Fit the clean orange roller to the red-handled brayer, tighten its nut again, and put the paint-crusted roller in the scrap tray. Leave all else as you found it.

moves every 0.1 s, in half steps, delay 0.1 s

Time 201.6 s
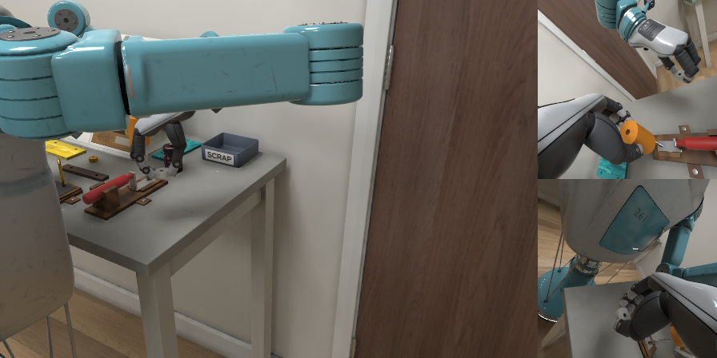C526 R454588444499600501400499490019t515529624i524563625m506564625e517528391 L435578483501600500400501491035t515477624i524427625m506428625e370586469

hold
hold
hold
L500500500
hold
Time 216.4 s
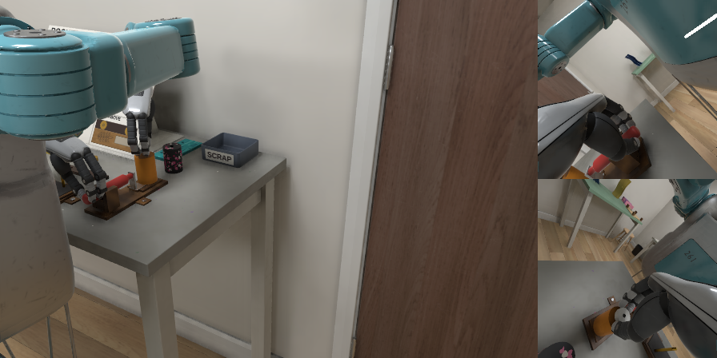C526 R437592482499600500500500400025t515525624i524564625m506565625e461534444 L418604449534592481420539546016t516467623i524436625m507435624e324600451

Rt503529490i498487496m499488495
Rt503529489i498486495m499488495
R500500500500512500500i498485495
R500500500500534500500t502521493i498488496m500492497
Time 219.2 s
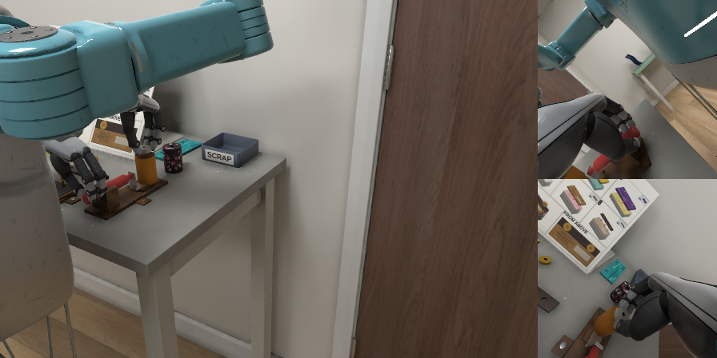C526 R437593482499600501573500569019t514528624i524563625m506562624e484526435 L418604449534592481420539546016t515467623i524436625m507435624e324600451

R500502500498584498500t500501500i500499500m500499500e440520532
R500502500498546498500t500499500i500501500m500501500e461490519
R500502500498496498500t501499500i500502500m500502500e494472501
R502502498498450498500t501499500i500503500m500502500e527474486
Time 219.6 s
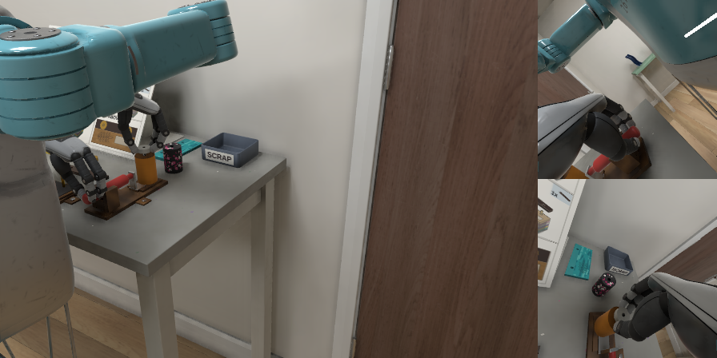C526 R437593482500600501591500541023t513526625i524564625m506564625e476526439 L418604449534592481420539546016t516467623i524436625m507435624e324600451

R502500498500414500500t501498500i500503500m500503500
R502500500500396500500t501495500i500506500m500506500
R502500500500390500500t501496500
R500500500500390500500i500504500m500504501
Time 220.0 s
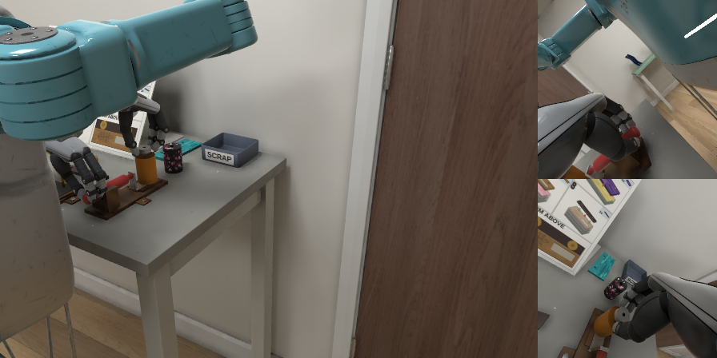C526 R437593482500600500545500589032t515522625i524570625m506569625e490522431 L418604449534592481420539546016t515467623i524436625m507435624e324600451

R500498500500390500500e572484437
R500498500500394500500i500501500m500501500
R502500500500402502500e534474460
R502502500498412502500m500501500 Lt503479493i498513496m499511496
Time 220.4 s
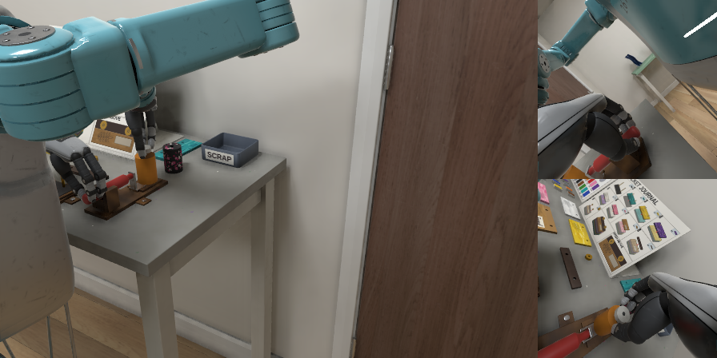C526 R437593482501600500471500596035t515521625i524571625m506571625e501518420 L418604449534592481420539546016t515467623i524436625m507435624e324600451

R502498502500424502500
R501496504500436502500
R501498504500444500500e502516502 Lt502481493i498512496m499510496
R501498504500446500500e518564496
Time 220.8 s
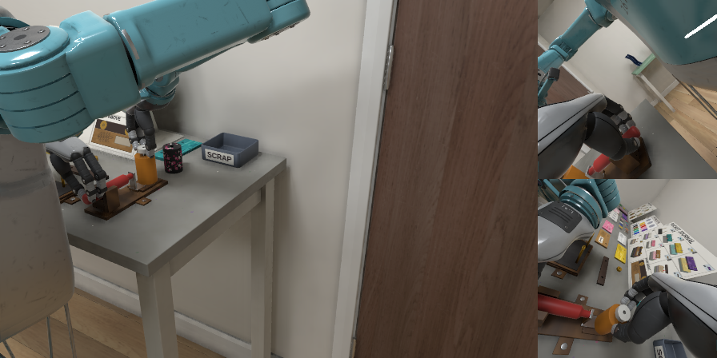C526 R438593482501600500430500571035t515521625i524572625m506572625e501514419 L418604449534592481420539546016t516467624i524436625m506435624e324600451

R500500502500436500500e520602496 Lt502483494i498511497m500509496
R500500500500422500500e500608508 Lt502484494
R502502500500412500500 Li498510497m500508497
R500502500500402500500
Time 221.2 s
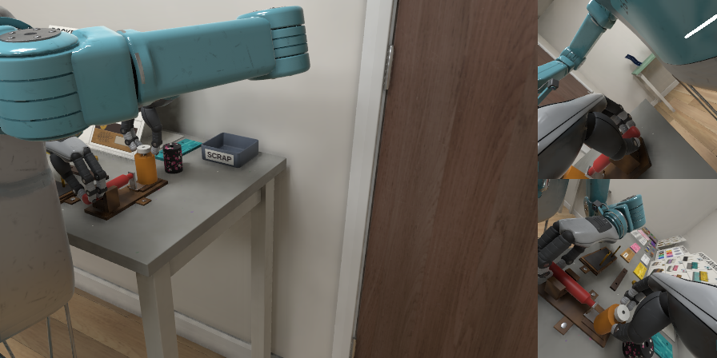C526 R438593482500600500404500526035t515521625i524572625m506572625e501534421 L418604449534592481420539546017t516467623i524436625m507436624e324600451

R500500500500394500500
R500500500500388500500 Lt502482493i499511496m499509496
R500500500502388500500e407498568
R498500500502388498500e398482564 Lt502481493
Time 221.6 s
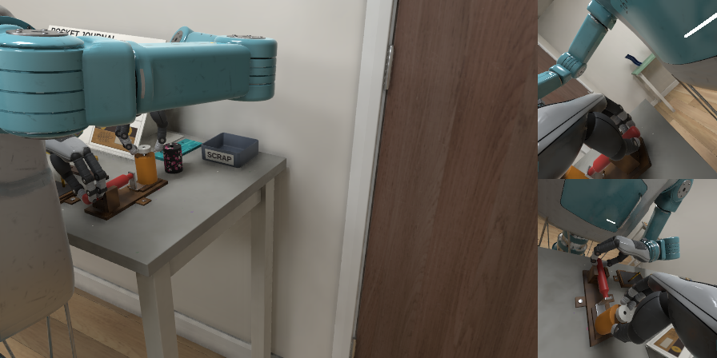C526 R438593482499600500408499460035t515521625i524572625m506572625e486538433 L418604449534592481420539546016t516467623i524436625m506436624e324600451

R500500502502388498500t500505500i500497500m500496500 Lt503479493i498512496m499510496
R500500502501388496500t500506500i500496500m500495500e397484542 Lt503478492i498513496m499511496
R502500502501396496500t500506500i500496500m500495500
R502500502503414495500t500505500i500496500m500495500 Lt502479492m500510496
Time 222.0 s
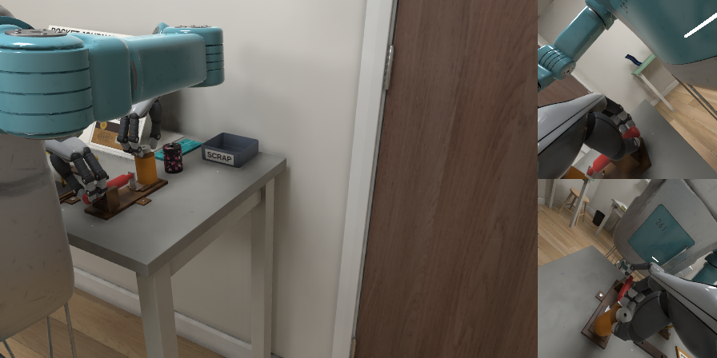C526 R438593482498600500472499404026t515526625i524568625m506567625e466536443 L418604449534592481420539546016t516467623i524436625m506435624e324600451

R502500502501438496500t500500499i500496500m500496500 Lt502481493i498512496
R500500502501468496500t500506498i500499499m500498499
Rt500518495i499494498m500494497 Lt502482493
R500500502503498497500t501528491i498490497m500490495 Li499512496m500509496
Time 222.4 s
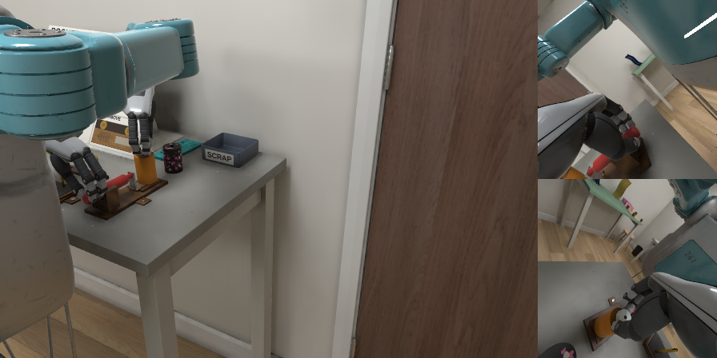C526 R438593482499600499500499400021t517528624i524564624m506564625e461535444 L418604449534592481420539546016t516467623i523436625m506435624e324600451

Rt502530489i498489497m500488495
Rt501528489i499491497m499485494
Rt500525491i499493498m499486495
R500500500502516498500t499522492i499494498m499487495
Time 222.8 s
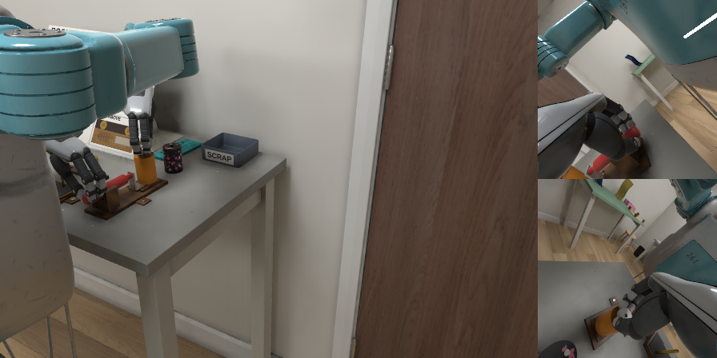C526 R438593482499600500500500400017t518531624i523560624m506564625e461535444 L418604449534592481420539546016t516467623i524436625m507435624e324600451

R500500500502540498500t499520493i499495498m500490496e520498496
R502500500500568498500t498517494i500497499m500492497 Lt501481493m499510496
R502500498500594498500t498515496i500498500m500493498
R500500498500608500500t498513496m500492497e595506466
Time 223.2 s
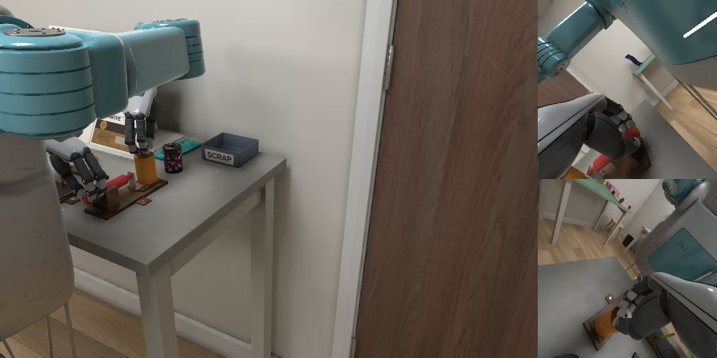C526 R438593482500600500466500406017t517530624i523561624m506565625e469536442 L418604449534592481420539546016t516467623i524436625m507435624e324600451

R500500498500610500500t498512497
R500500500500610500500t498510497i500499499m500494497
R500500500500612500500m500494498e600498436
R498500502502612500500t499509497m500492497
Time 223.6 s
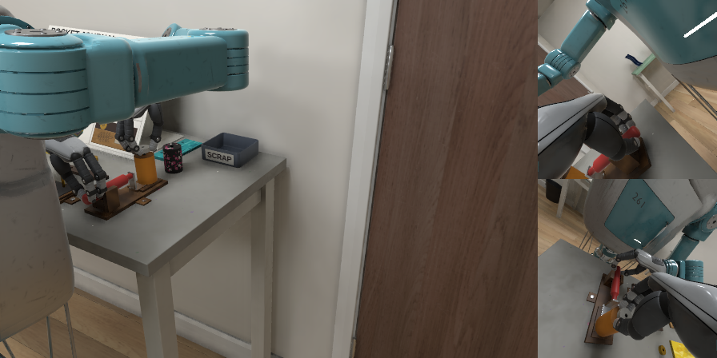C526 R437593481500600500406500467019t516531624i523562624m506567625e490537431 L418604449534592481420539546016t516467623i524436625m506436624e324600451

R498500502502612500500t500512497i500497499m499489496e578474435
R498500502502602502500t500515495i499495499m499487495
R501500504502590502500t500517495i499494499e538444461
R501500504502582502500t500516495
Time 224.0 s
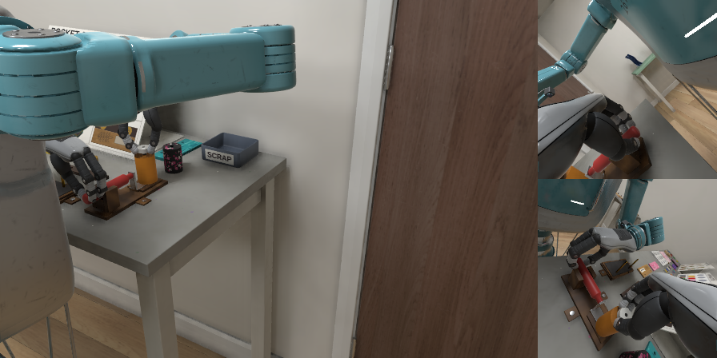C526 R437593481500600500405501531018t516531624i523561624m506566625e502529420 L418604449534592481420539546016t515467623i524436625m506436624e324600451

R501500504502572500500
R501500504502564500500e488422501
R501500504500558500500t498514496i499496499m500490497
R502500502500560500500t498513496
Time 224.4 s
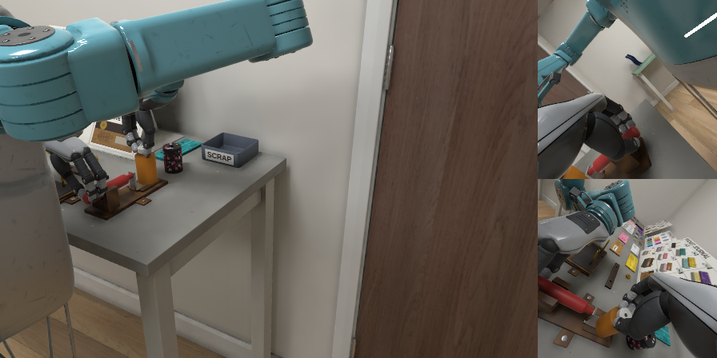C526 R436593481500600499436500577017t517530624i523561624m506565625e501515419 L418604449534592481420539546016t515467623i524436625m506435624e324600451

R502502502500570500500t498512497i500497499m500491497
R501500504502580500500t498511497i500498499m500493498
R501500506502590500500t498510497i500499499m500494498e481528527
R501500506500602500500t498509498
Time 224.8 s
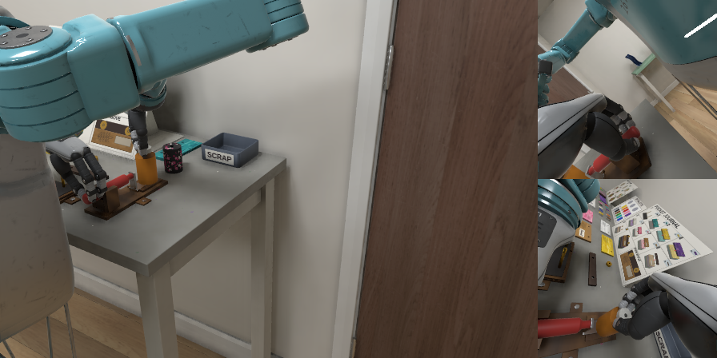C526 R436593482500600500486500599018t517530624i524561624m507565625e499520422 L418604449534592481420539546016t515467623i524436625m506435624e324600451

R501500504500608500500m499493498e439516557
R503500503500612500500t498510497m499492497
R503502503500612498500t499511497e421518559
R503502503500610498500
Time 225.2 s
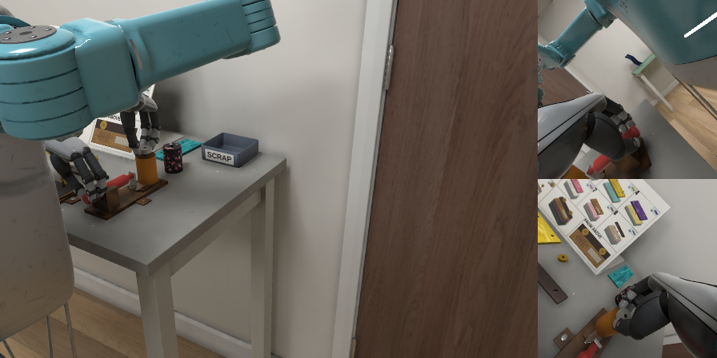C526 R437593483499600500552501585019t516529624i523561624m506565625e486524433 L418604449534592481420539546016t515467623i524436625m506435624e324600451

R502500502500598498500t500506499m500497499
R504500499500580498500t500500501i500501500m500500501e447522526
R502500498500540498500t500499500m500501500
R500502498500488500500t500498500i500502500m500501500
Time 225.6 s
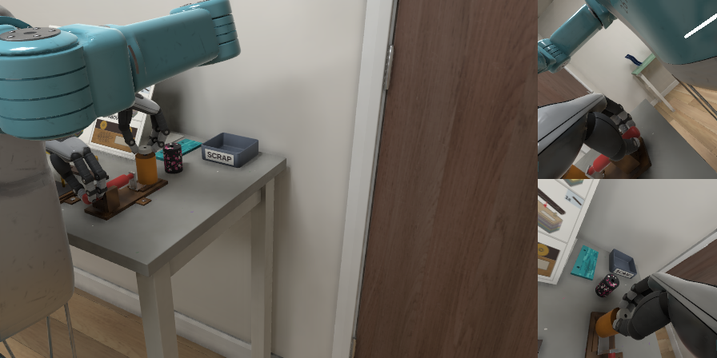C526 R437593483500600500593500536021t516528625i523562624m506567626e475528440 L418604449534592481420539546016t515467623i524436625m506435624e324600451

R502502498500442500500t500498499i500502500m500502499
R503500497500412500500t500497499i500503500m500503499e562472467
R502500498500396500500t500494500i500507501m500505500
R500500498500390500500t499495500e580474445
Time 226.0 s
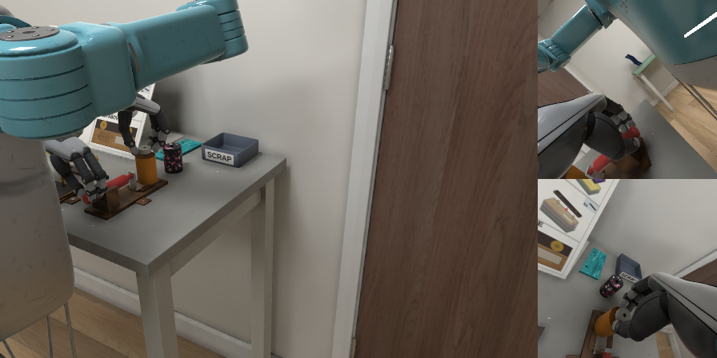C526 R437593482500600500561500580029t516524624i524566624m506570625e486524434 L418604449534592481420539546016t515467623i524436625m506435624e324600451

R500498498500388500500t499497500i500505501
R500498498500388500500e570480437
R502500498500392502500
R502500500500402502500i500501500e534470460
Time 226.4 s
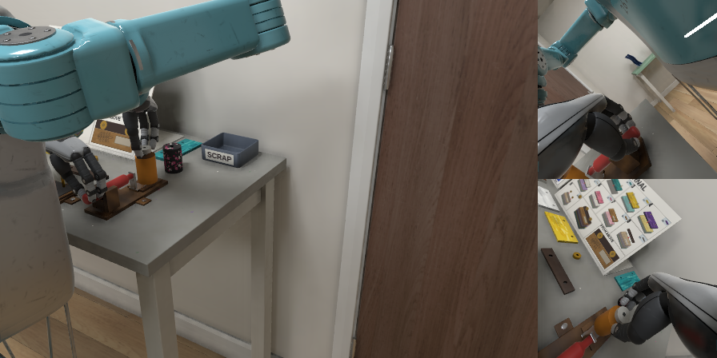C526 R437593482501600499495501600035t515521624i523571625m506572625e499520422 L418604449534592481420539546016t515467623i524436625m506435624e324600451

R500500500500412502500e504450483
R500498502500426502500
R501496504502440502500
R501498504502448502500e506516499
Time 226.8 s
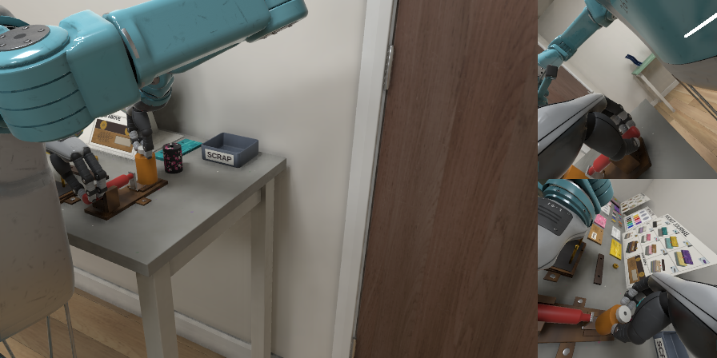C526 R437593482500600500437500577035t515521624i524571625m506572625e499511420 L418604449534592481420539546016t515467623i524436625m506435624e324600451

R499498504500450500500e520558496
R500500500500440500500e523598495
R500500500500426500500e511614502
R502502500500416500500
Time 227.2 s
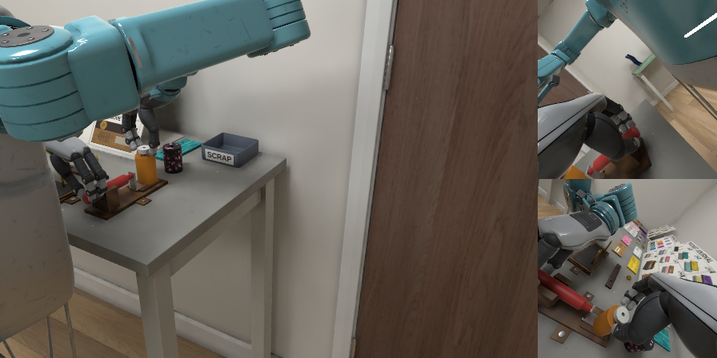C526 R437593482500600500414500550035t515521624i524571625m506572625e502528419 L418604449534592481420539546016t515467623i524436625m506435624e324600451

R502502500500404500500
R500500500500394500500
R498500500500390500500
R498500500502388498500e407502568
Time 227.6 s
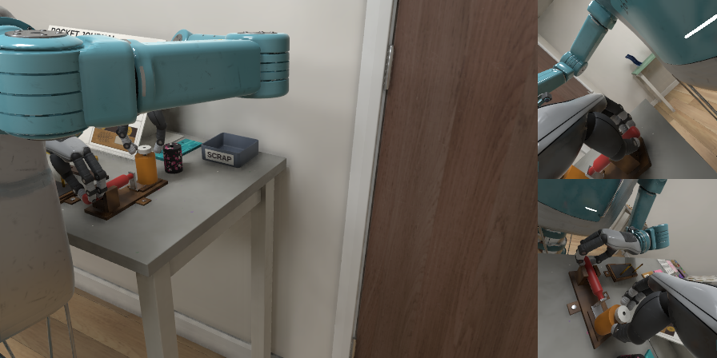C526 R437593482499600500401499483035t515521624i524571625m506572625e491538429 L418604449534592481420539546016t515467623i524436625m506435624e324600451

R498502500502388498500e398486564
R500500500502388498500t500503500i500498500m500497500
R500500502501390496500t500505500i500496500m500495500e394484547
R500500502501392496500t500505500m500495500
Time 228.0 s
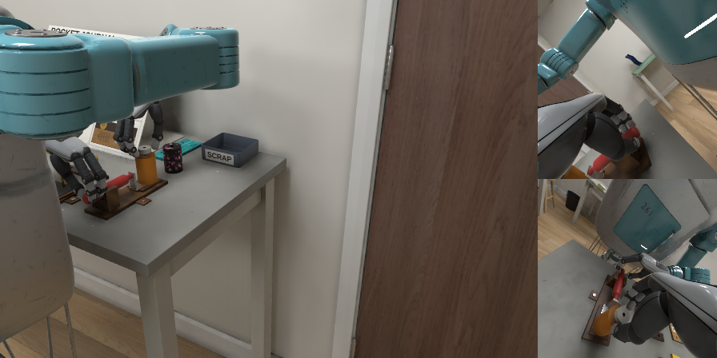C526 R437593482498600500443499418033t515523624i524570625m506570626e471536441 L418604449534592481420539546016t515467623i524436625m506435624e324600451

R500498502501410496500t500504500i500496500m500494500
R502500502503432495500t500504500i500496500 Lt503481493i498513496
R502500502503462495500t499499500i500496500
R502500502t500507498i500499499m500498498
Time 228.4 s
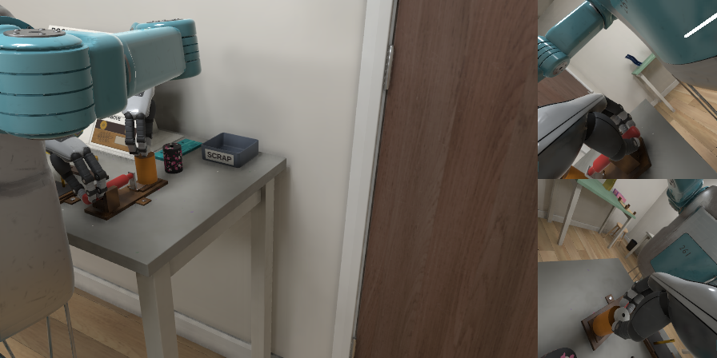C526 R437593482498600500497500400024t516526625i524565625m506564626e461535444 L418604449534592481420539546016t516467623i524436625m506436624e324600451

Rt500518495i499495498m500493497
R500500502502498498500t502527491i499491497m499489495
Rt502528490i499490497m499487495
Rt501528490i499489497m499485494
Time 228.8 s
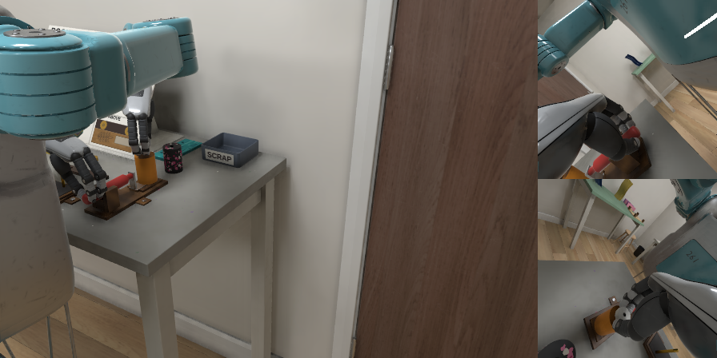C526 R437593482499600500501500400018t517529624i523562624m506563625e461535444 L418604449534592481420539546016t516467623i524436625m506436624e324600451

R500500500502512498500t500526490m500486494
R500500500502536498500t500524492i498491498m500488495e518498496
R502500500500564500500t500520493i499494498m500491496
R502500502500588500500t500514496i499497499m499494498
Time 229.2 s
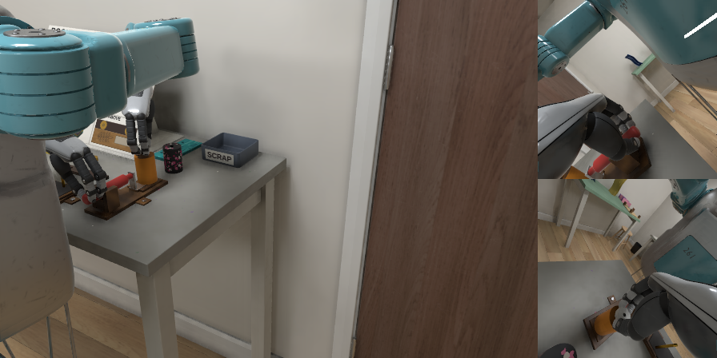C526 R437593482500600500477500403018t516529624i523562624m507563625e464535443 L418604449534592481420539546016t516467623i524436625m506435624e324600451

R502500502500604500500t500509498i500500499m499496499e588506470
R500500500500610500500t500507499
R500500500500612502500t500508498m500493497e607500447
R500502502500612502500t501510497i499496500m500492497
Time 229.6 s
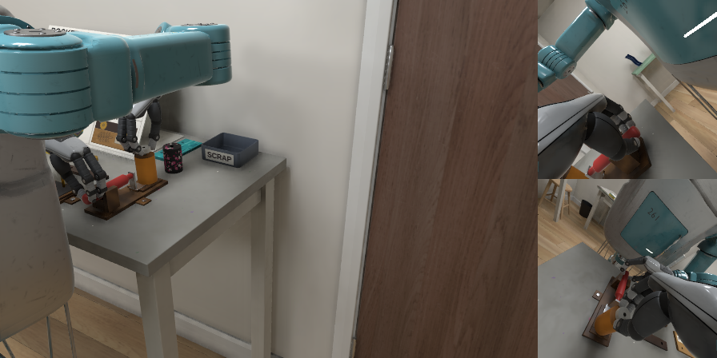C526 R437593482500600500422501438020t515529624i524563624m506564626e484536435 L418604449534592481420539546016t516467623i524436625m506436624e324600451

R502502502500612502500t501512496i499496499m500491496
R502500502500610502500t501513496i499495499m500490496e582480434
R502500502500604502500
R500500502502592500500t501515495i499494498m499490496e542444458
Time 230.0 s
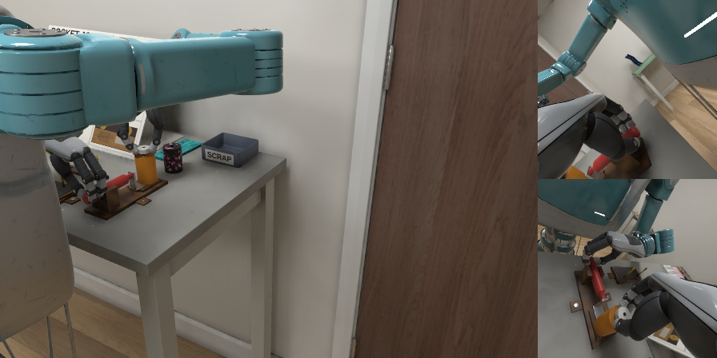C526 R437593482500600500401500512019t516529624i523563625m507564625e500532422 L418604449534592481420539546016t516467623i524436625m506436624e324600451

R502500502502582500500
R502500502502572500500e505424487
R502500502500562502500t500516495i499494498m500489496e489420498 Lt502482494i498512496m499509497
R500500502500556502500t500518495i499493498
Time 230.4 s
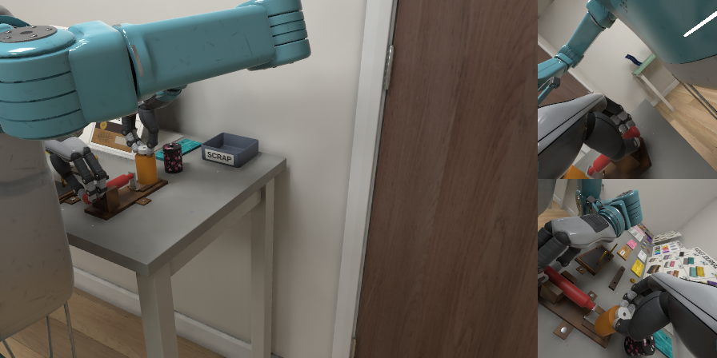C526 R437593482500600500423500564018t517529624i523563624m506564625e502517419 L418604449534592481420539546016t515467623i524436625m506435624e324600451

R502500502500554500500
R502500500500560500500t500515496i499495499m499491497
R500502500500572500500t500512497i499497499m499492497
R500500502500582500500t500511497m499492497e492534518
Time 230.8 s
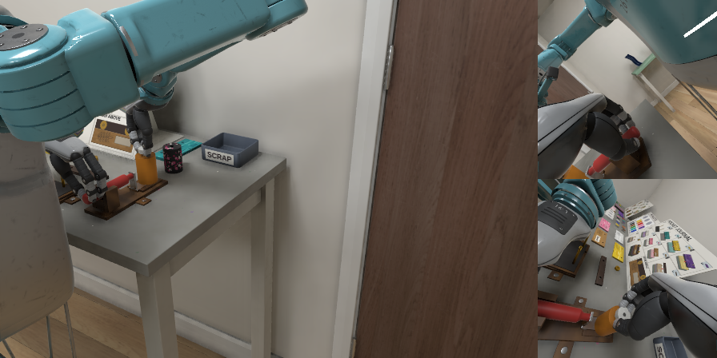C526 R437593482500600500455500589019t516529624i523563624m506564625e500515419 L418604449534592481420539546016t515467623i523436625m506435624e324600451

R500500502500594500500
R500502502500604500500t500513497i500496499m500491497e452518550
R502502502500610500500
R502500502500612500500e425516560
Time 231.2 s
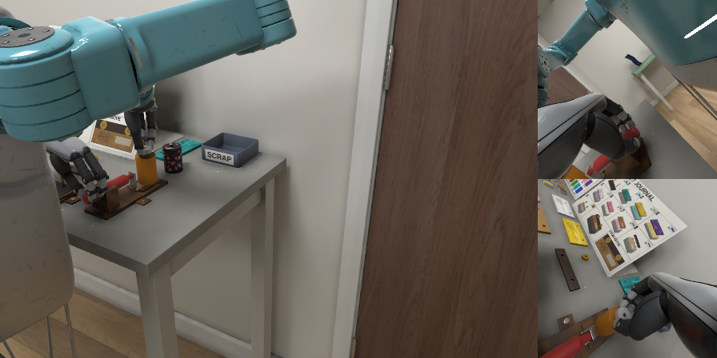C526 R437593482499600500532500595019t516529624i524562624m507563625e492520428 L418604449534592481420539546016t515467623i523436625m506435624e324600451

R502502500500612500500t500512496i499497499m499492497
R500502500500608498500t500509497i499498499m499494497e423526548
R500502498498592498500t500504499i500499500m500498499
R500502498500568498500t500500501i501500500m501500500 Lt502483494
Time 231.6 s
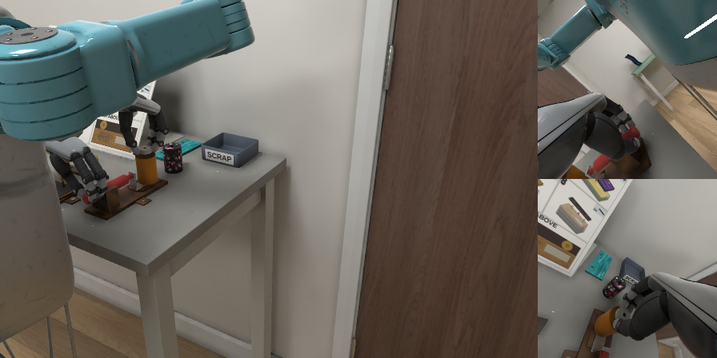C526 R437593482499600500588500548020t516529624i523563624m506564625e478525438 L418604449534592481420539546016t515467623i523436625m506435624e324600451

R500500498500518500500t500499500i500501500m501501500
R500500500500470500500t500498500i500502500m500501500
R502502500500428500500t500497500i500502500m500502500e548474475
R502502500500402500500t500494500i500505500m500506500
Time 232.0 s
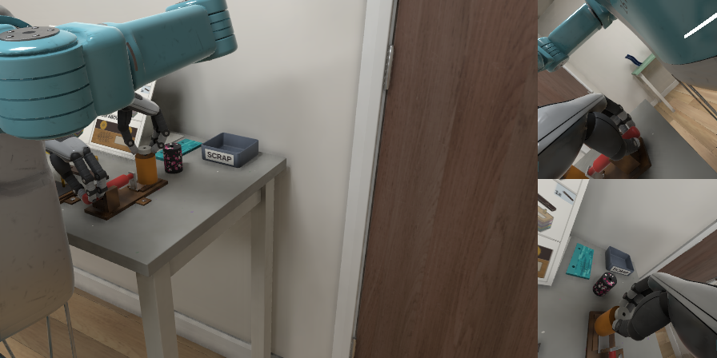C526 R437593482500600500586500551024t516527625i524565625m507566625e480524437 L418604449534592481420539546016t515467623i523436625m506435624e324600451

R502500500500390500500t499494500i500507501m500506500e579470449
R500498500500388500500t499497500
R500498500500388500500i500502501e571480441
R500498500500390502500
